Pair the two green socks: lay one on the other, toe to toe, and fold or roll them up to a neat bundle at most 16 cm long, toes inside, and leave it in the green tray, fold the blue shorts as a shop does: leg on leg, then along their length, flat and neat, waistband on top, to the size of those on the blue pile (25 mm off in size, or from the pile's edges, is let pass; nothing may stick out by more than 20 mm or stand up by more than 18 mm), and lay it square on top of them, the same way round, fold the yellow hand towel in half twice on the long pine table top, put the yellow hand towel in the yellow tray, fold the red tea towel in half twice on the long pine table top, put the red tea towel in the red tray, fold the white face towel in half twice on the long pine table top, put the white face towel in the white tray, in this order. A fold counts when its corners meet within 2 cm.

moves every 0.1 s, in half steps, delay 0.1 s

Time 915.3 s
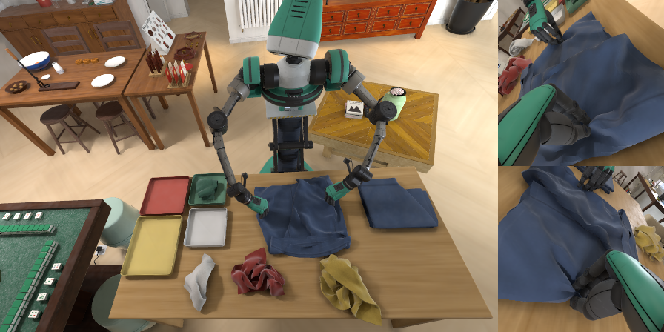C552 R491771393500600500598500478004t514531625i521552626m504549627r488547622l473549609e446689468 L577769405500600500598500519000t515460626i522447626m503451626r487452622l472451609e641700477

Rt505538484i498483492m501491494 Lm502512493
Rt506540481i497481491m501489494
R501504502i497481491
Ri498479490 Lt505465481i498524489m503509495
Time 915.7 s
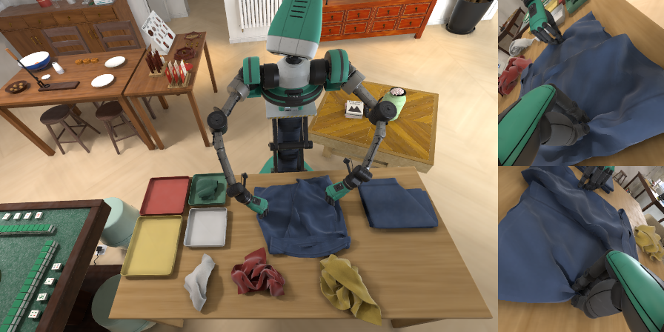C552 R491771393500600500598500478000t513535625i521551626m503550626r488547622l473549609e446689468 L577769405500600500598500519000t515457625i521446627m502454625r487453622l472451609e641700476

hold
hold
R501502502 L502496499
R500498500 L502492499
R498492501 L505484496e508486499
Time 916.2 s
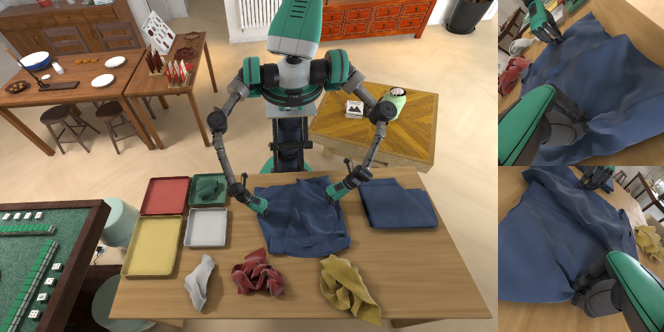C552 R491771393500600500598500478000t513536625i521551626m502550626r488547622l473549609e446689468 L578769405500600500598500519000t515456624i522445627m502454625r487453622l472451609e641700477

R496484501 L507476495
R494476500 L509468497
R491470499 L511464496
R492472501 L511466494
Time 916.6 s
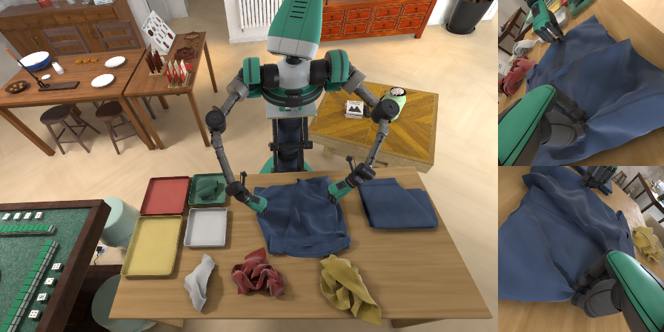C552 R490768393500600500598500478000t513536625i521551626m502550626r488547622l473549609e444688469 L579763404500600500598500519000t514455624i522445627m503455625r487453622l472451609e643697476

R494478500e492482501 L509472495
R496484500e496486500 L505480496t506469482
R496490500 L504488499m502506496
L502494499
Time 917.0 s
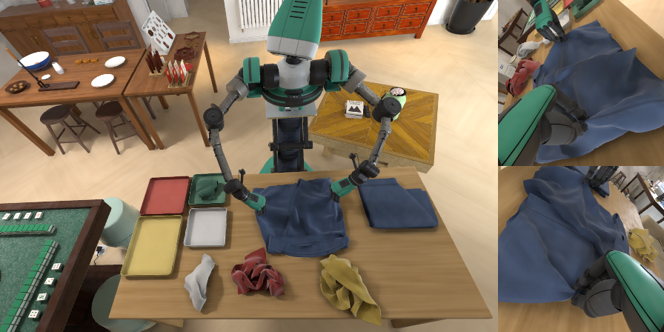C552 R489763393500600500598500478000t513536625i521551626m502550626r488547622l473549609e442685469 L581758403500600500598500519000t514452623i522444627m503456624r487453622l472451609e644695476

Lt506471483
hold
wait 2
R499496503 L504498500
R495492504 L510494498
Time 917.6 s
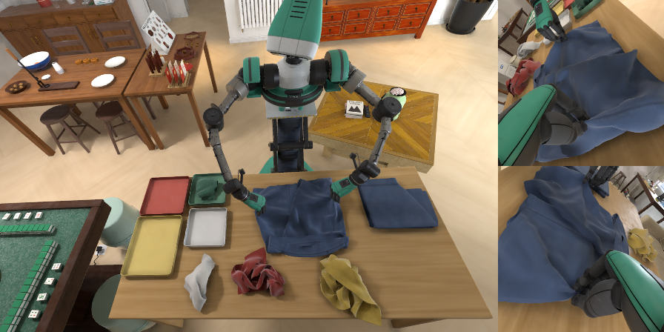C552 R488763393500600500598500478000t513536625i521551626m502550626r488547622l473549609e442685470 L581758403500600500598500519000t513451623i522444627m503456624r487453622l472451609e644695476

R489486506500498500500 L520492497500502500500
R484482508500496500500 L530492493500504500500
R480480510500494500500 L540492492500506500500
R477482513500494500500 L547492493500506500500
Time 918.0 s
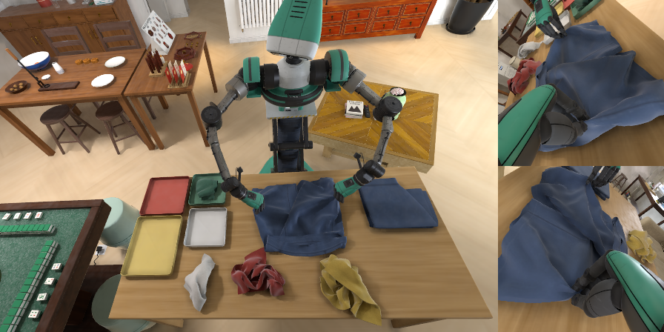C552 R486760395500600500598500480000t513536625i521551626m502550626r488547622l473549609e440683471 L586756402500600500599500517000t513451623i522444627m503456624r487453622l472451609e645694477

R478488515500494500500 L549494494500506500500
R478494517500494500500 L547498495500506500500
R481502518500492500500 L545506494500506500500
R480510516500492500500 L544514497500508500500
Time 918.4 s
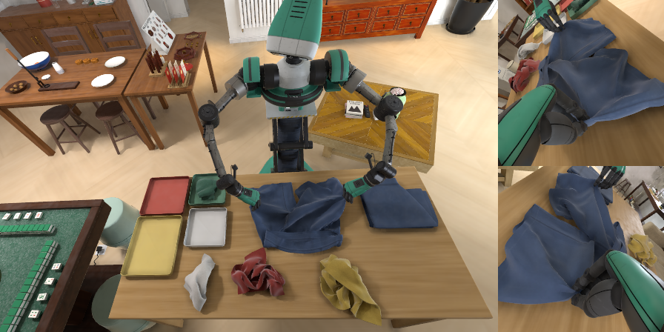C552 R482758398501600500599499485000t513536625i521551626m502550626r488547622l473549609e437682473 L596756400499600500599501512000t513451623i522444627m503456624r487453622l472451609e646694478

R483516513500494500500 L535518497500508500500
R485518512501496502500 L529520498
R488514509 L523516500501504497500
R491508505500498500500 L517510500
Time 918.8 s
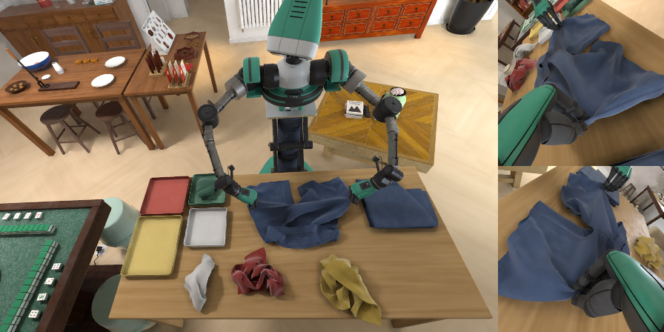C552 R479762401500600500599500489000t513536625i521551626m502551626r487548623l473549609e436684475 L603760399499600500600501508000t513451623i522444627m503456624r487453622l472451609e645695477

R493504503
hold
hold
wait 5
R496502500 L505504502e503494501
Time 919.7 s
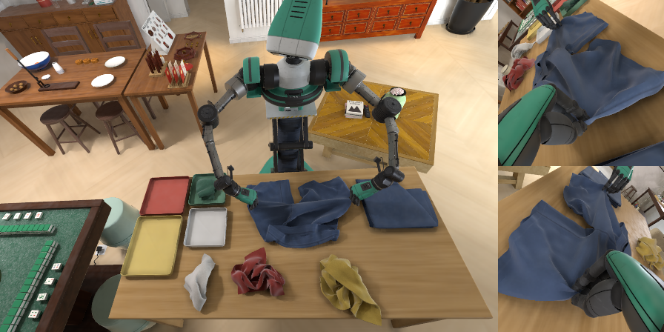C552 R478762401501600500600499490000t513536625i521551626m502551626r487549623l473549609e436684475 L604760399499600501600501507000t513451622i522443627m503456624r487453622l472451609e644695477

R494506502 L506510504e503496501
R496514506 L507516506e501502504
R495522508 L507524508e502508506
R495524508 L505528509e500508504
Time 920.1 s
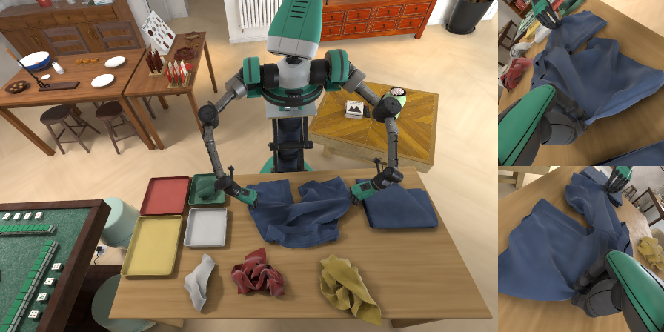C552 R479765402501600500600499490000t513536625i521551626m502551627r487549623l473549609e436685475 L604763400499600501600501507000t513451622i522443627m503456624r487453622l472451609e644695477

R495524508 L505530509
R496516506 L505522507
R493512505 L504514505
R494506502 L505506502
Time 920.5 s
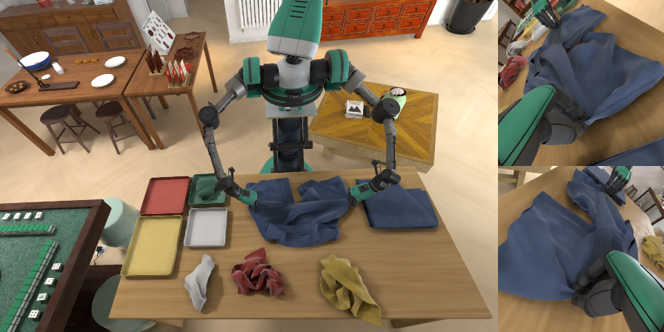C552 R479769403501600500600499490000t513536625i521551626m502551627r487549623l473549609e436687476 L604768401499600501600501507000t513451622i522443627m503456624r487453622l472451609e644697478

hold
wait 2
Rt506534484i499482492m503489495r500500499l499502500 Lt505476486i497523490m502504497r500498500l500498500
Rt504517493i500496497m502501497r500508500l498508501 Lt503495496i498506497m501494500r500491501l499491501
Rt502496498i501512499m501513499r500517499l498516501 Lt502517501i499493498m500478503r499479502l499481501
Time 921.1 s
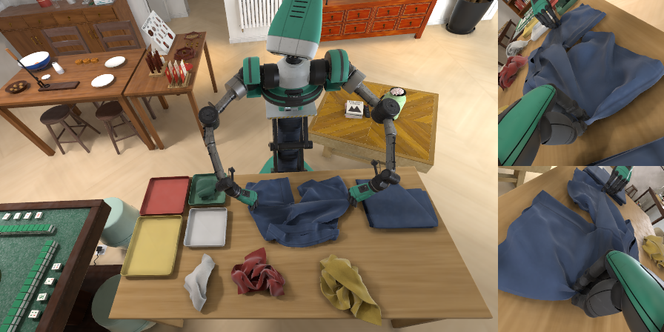C552 R479769403501600499600499490000t513536625i520551626m502551627r487549623l473549609e436687476 L604769402499600500600501507000t513451622i522443627m503455624r487453621l472451609e644698478

R494500500t502487500i502517500m501517499r500518499l500518500 Lt501525503i498490498m499480502r500484500l500480500
Rt501483501i501516499m501515499r501516499l501512499 Lt499529503i499490497m500481502r501491499l501486499
Ri500511499r500508500l501507499 Lt499516501m501488499r501494499
Rt500496500i500503500m501503500r500503500l501505499 Lt500505500i500497500m501495500
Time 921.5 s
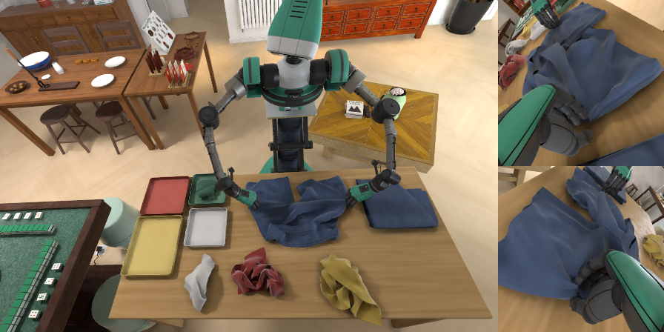C552 R478769404500600500599499490024t515528624i521567626m503567625r487568622l472567610e436687476 L605769402500600501600500507022t515471624i521433625m503435626r487435622l472430610e644697478

Lm500498500
Rt500501500m500499500r500499500
Ri500499500 L501498502t500499500i500501500
R498498501 L503498501i500501500
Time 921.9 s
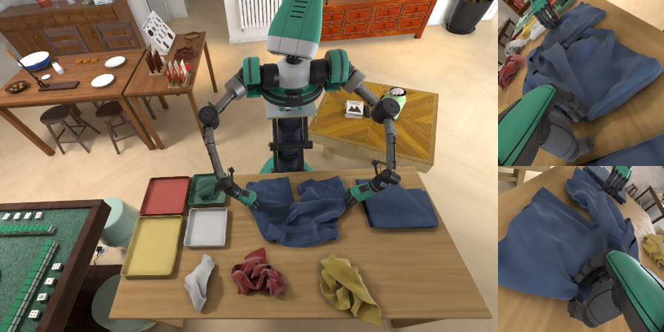C552 R478769403500600500599500490032t515524624i521570626m504570625r487570622l473572609e436687476 L605769402500600501600500507032t515477624i521430625m504431625r488431622l472429609e644697478

hold
R496496500 L502498499
L502496499
R496496500 L503496501
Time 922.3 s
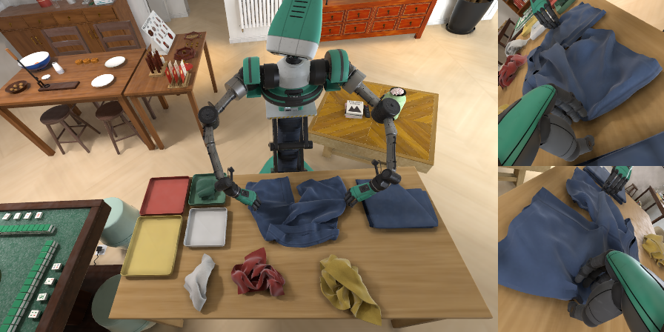C552 R477769403500600500599500490031t515524624i521570625m504570625r487570622l473572609e435687476 L605769402500600501600500507031t515476624i521431625m504431625r488430622l472429609e644697478

L503496501
R498498501
L502498499
hold
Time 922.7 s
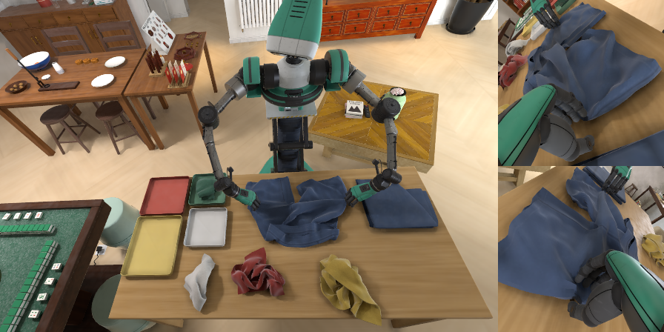C552 R477768403500600500599500490031t515524624i521570625m504570625r487570622l473572609e435687476 L605768402500600501600500507031t515476624i521431625m504431625r488430622l472429609e644697478

hold
hold
R498490501 L501490502498498501500
R494478502500504500500e491482503 L503480501498496501500
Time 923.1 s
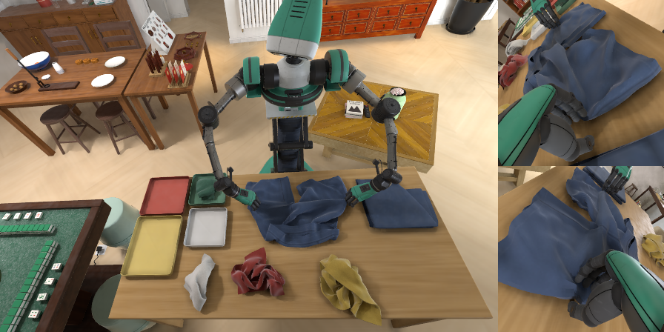C552 R477768403500600500599500490031t515524624i521570625m504570625r487570622l473572609e435687476 L605768402500600501600500507031t515476624i521431625m504431625r488430622l472429609e644697478

R491460503500508500500 L508464504500494500500
R485446506500512500500 L511448507500490500500
R487440511500516500500 L511442511500484500500
R489438515500518500500 L507440512500480500500
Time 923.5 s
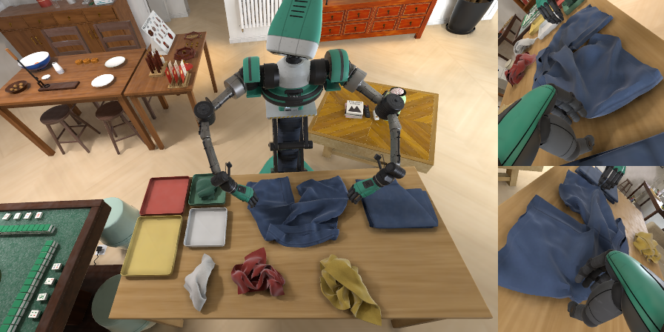C552 R474760404500600500599500483031t515524624i521570625m504570625r487570622l473572609e431682479 L607759402500600500599500514031t515476624i521431625m504431625r488430622l472429609e648694481

R492442520500522500500 L504442516501478502500
R494444524502524499500 L503446518501476502500
R493448526502526499500 L502450523500474500500
R492450529500528500500 L500452530500472500500
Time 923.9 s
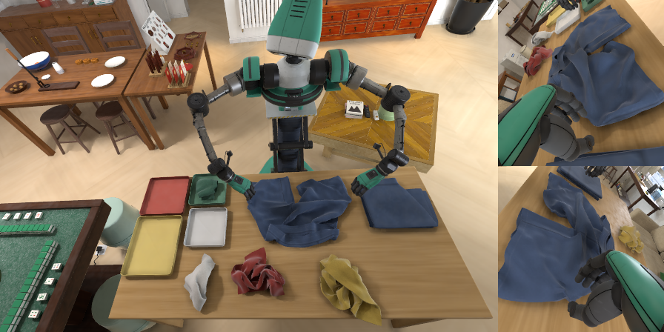C552 R473747409500600500594500467031t515524624i521570625m504570625r487570622l473572609e424676488 L608747406500600500595500530030t515476624i521431625m504431625r488430622l472429609e656689488

R494456534500528500500 L498454535500472500500
R495460538500530500500 L497460537502470499500
R492466541502532499500 L496466540500468500500
R490474542502532499500 L495472543501468502500
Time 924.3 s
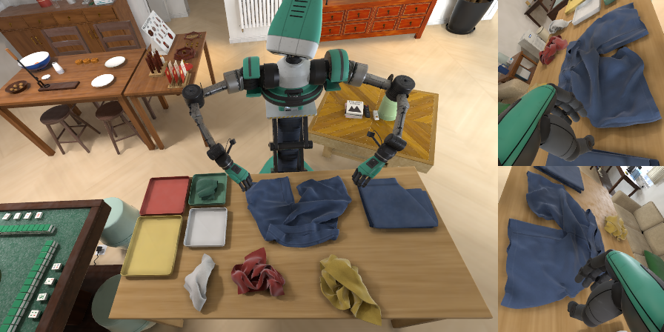C552 R471738416500600499585500447031t515524624i521570625m504570625r487570622l473572609e417672500 L608738413500600500586500550030t515476624i521431625m504431625r488430622l472429609e662683498

R492482537500530500500 L492480541501470502500
R495488532500526500500 L492488535501474502500
R496494523500518500500 L495494526500482500500
R497498514502510499500 L497498516500488500500
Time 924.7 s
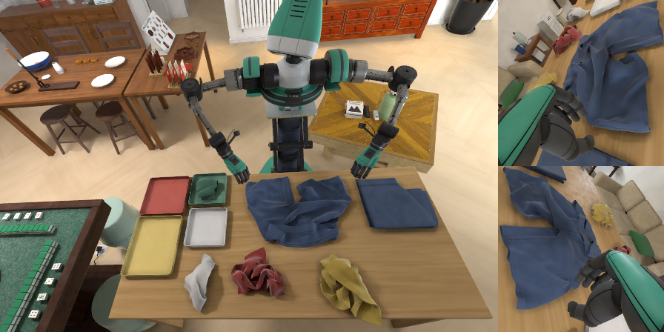C552 R470735424500600499572500431031t515524624i521570625m504570625r487570622l473572609e414671511 L606735422499600500574501567030t515476624i521431625m504431625r488430622l472429609e667677508

R498500505502506499500 L498500507
R499500503500502500500
R500500500
hold
